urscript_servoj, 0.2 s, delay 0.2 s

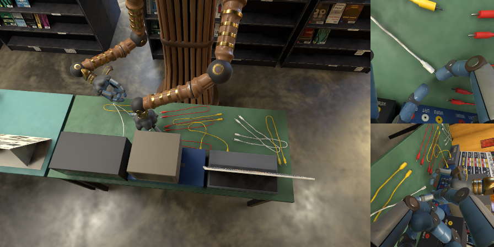R joints -20 -6 65 104 75 -115 -31, 455 -334 951, 32 86 -40, 87 -10 49, 0, tips 0 17 153, 18 1 179, 0 -24 111, -17 0 179. L joints 0 64 -102 72 67 -71 47, 593 -173 838, 0 0 -100, -85 53 0, 26, tips 0 23 163, 144 0 160, 0 -23 163, -146 0 158. Torso joints 497. Base. Camera 1098 121 2061, -41 -6 -91, -9 100 -3
servoj([-0.3511, -0.1125, 1.1292, 1.8108, 1.3073, -2.0056, -0.5381]) # right
rq_move(255) # right
set_thumb([0.000, 0.017, 0.153]) # right
set_index([0.018, 0.001, 0.179]) # right
set_middle([0.000, -0.024, 0.111]) # right
set_ring([-0.017, 0.000, 0.179]) # right
servoj([-0.0038, 1.1134, -1.7870, 1.2572, 1.1781, -1.2474, 0.8142]) # left
rq_move(221) # left
set_thumb([0.000, 0.023, 0.163]) # left
set_index([0.144, 0.000, 0.160]) # left
set_middle([0.000, -0.023, 0.163]) # left
set_ring([-0.146, 0.000, 0.158]) # left
set_torso([0.497])
set_base([0.000, 0.000, 0.0000])

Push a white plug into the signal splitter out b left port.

servoj([-0.3510, -0.1127, 1.1286, 1.8116, 1.3081, -2.0053, -0.5375]) # right
set_thumb([0.000, 0.019, 0.154]) # right
set_middle([0.000, -0.026, 0.113]) # right
set_ring([-0.018, 0.001, 0.179]) # right
servoj([-0.0363, 1.0732, -1.7874, 1.1967, 1.1547, -1.2096, 0.7868]) # left
set_index([0.146, 0.000, 0.157]) # left
set_base([0.000, 0.000, 0.0002])
